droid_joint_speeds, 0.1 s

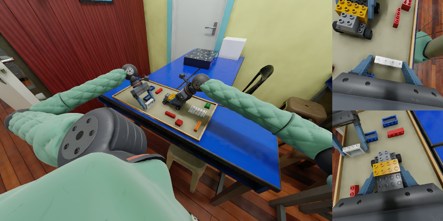R joints 79 -9 -86 94 87 -55 -11, 471 507 794, -25 62 -74, 93 36 -1, 63. L joints 116 130 -108 132 111 -86 118, 328 579 780, 21 -54 -82, -93 -37 1, 80. Torso joints 453. Camera 104 76 1218, 42 60 -68, 82 -58 0

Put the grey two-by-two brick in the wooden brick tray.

[0.01, 0.00, 0.01, 0.00, 0.01, -0.01, 0.00, 0.51, 0.08, 0.01, 0.05, 0.00, 0.03, -0.10, 0.04, 0.27, -0.010]
